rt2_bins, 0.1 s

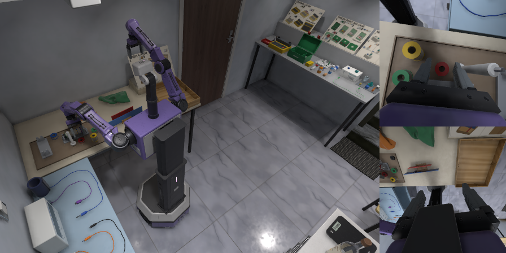R 536 -242 525, 0 0 -100, 0 -100 0, 94. L 527 345 89, -55 12 -83, 22 98 0, 54. Base. Camera -757 579 1372, 44 -51 -73, -71 -70 6

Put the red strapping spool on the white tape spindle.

0 128 128 128 128 128 128 0 128 128 125 128 128 128 109 128 128 128
